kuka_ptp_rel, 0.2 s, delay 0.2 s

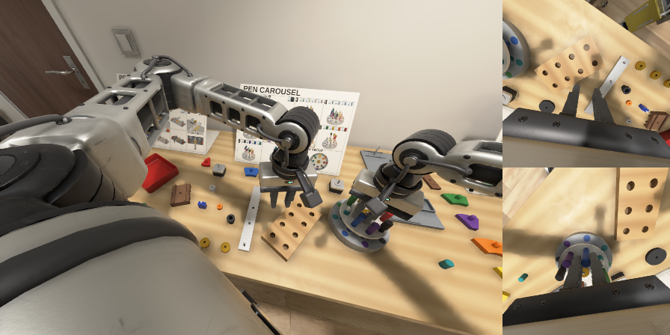R joints 97 16 -109 90 -83 73 -110, 442 -25 886, 0 0 -100, -5 100 0, 16. L joints 90 47 -96 128 -94 85 -56, 330 147 910, 0 0 -100, -68 73 0, 24. Torso joints 393. Base. Head 40 45. Camera 102 52 1269, 54 45 -71, 64 -77 0

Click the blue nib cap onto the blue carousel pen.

R: PTP_REL {A1 -0.60, A2 -0.13, A3 -0.36, A4 -0.18, A5 -0.54, A6 -0.54, A7 0.09}
R: GRIP(0.3)
